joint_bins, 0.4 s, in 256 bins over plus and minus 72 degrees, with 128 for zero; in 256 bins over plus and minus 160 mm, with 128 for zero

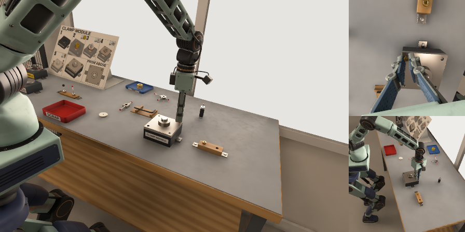R joints 51 37 33 97 -25 53 -127, 490 -231 83, 0 0 -100, -88 -48 0, 11. Torso joints 303. Base. Camera -116 -554 468, 76 43 -49, 54 -83 11

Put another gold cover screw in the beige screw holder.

131 127 133 127 126 131 110 0 128 128 128 128
